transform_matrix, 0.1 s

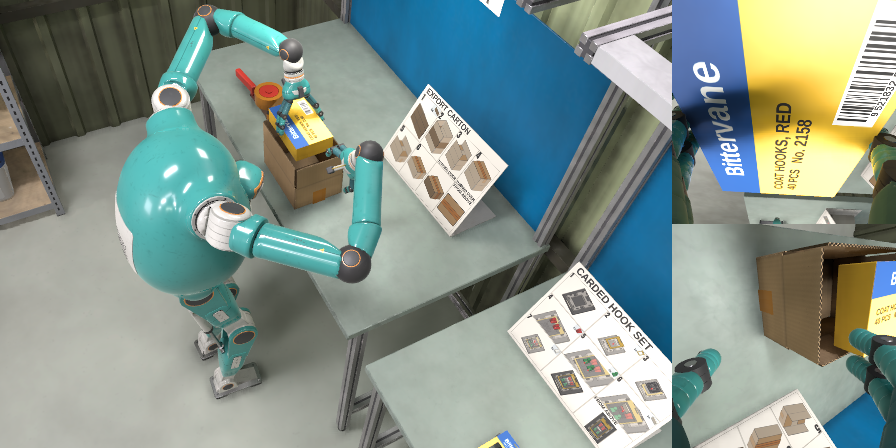R 408 -102 250, -2 58 -82, -3 82 58, 100, tips 0 -59 145, 12 58 147, -12 58 146. L 397 149 231, 1 -32 -95, 100 4 0, 126, tips 0 73 146, 12 -74 147, -12 -74 147. Base. Camera -227 -1187 1571, 32 54 -78, 89 -44 6
right matrix: -0.999 -0.032 -0.025 0.408 -0.041 0.816 0.576 -0.102 0.002 0.577 -0.817 0.250; gripper: 0.100; thumb: 0.000 -0.059 0.145; index: 0.012 0.058 0.147; middle: -0.012 0.058 0.146
left matrix: -0.043 0.999 0.011 0.397 0.948 0.044 -0.316 0.149 -0.316 -0.004 -0.949 0.231; gripper: 0.126; thumb: 0.000 0.073 0.146; index: 0.012 -0.074 0.147; middle: -0.012 -0.074 0.147
base: 0.000 0.000 0.000

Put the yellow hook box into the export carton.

right matrix: -0.999 -0.034 -0.025 0.407 -0.042 0.817 0.575 -0.086 0.001 0.575 -0.818 0.245
left matrix: -0.039 0.999 0.020 0.395 0.850 0.044 -0.525 0.199 -0.525 -0.003 -0.851 0.235; gripper: 0.115; thumb: 0.000 0.068 0.148; index: 0.012 -0.067 0.149; middle: -0.012 -0.072 0.147
